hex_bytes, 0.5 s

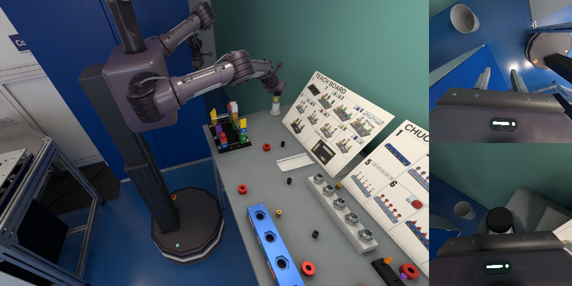R 296 571 1040, 44 71 55, 78 0 -62, 41. L -159 565 1327, -1 100 0, -22 0 -98, 46. Base. Camera 707, -7 66 75, 99 11 0

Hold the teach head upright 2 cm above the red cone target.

8717EC781800800800FCF8037FD80280080080095E800800800
